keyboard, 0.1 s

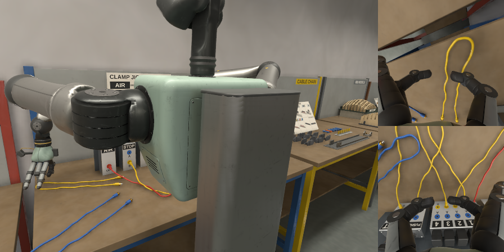R 81 348 1128, -4 100 6, -82 0 -57, 24, tips 0 -22 129, 23 101 130, 0 20 131, -23 101 131. L -593 471 848, 1 100 -10, -14 10 99, 34, tips 0 27 129, 23 -103 129, 0 -25 131, -23 -103 129. Base. Camera 527, 1 25 97, 100 -4 0

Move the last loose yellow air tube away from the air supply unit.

L> a1 f8 w2 x7 thumb 0 -3 0 middle 0 2 -1
